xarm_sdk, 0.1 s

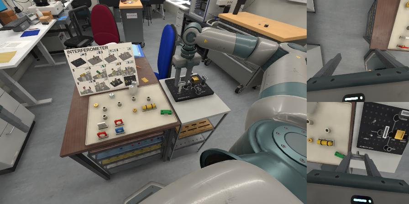R 506 -449 902, 0 0 -100, -24 -97 0, 48. L 561 330 937, 0 0 -100, -1 -100 0, 128. Camera 123 -41 1336, 58 -34 -74, -50 -86 0
right.set_servo_cartesian([506.3, -448.6, 901.6, -179.8, 0.0, -13.7])
right.set_gripper_position(316)
left.set_servo_cartesian([561.4, 330.0, 937.3, 180.0, 0.0, -0.3])
left.set_gripper_position(850)

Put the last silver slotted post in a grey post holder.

right.set_servo_cartesian([497.2, -505.8, 903.6, -180.1, -0.1, -13.8])
right.set_gripper_position(249)
left.set_servo_cartesian([561.4, 330.0, 937.2, 180.0, 0.0, -0.3])
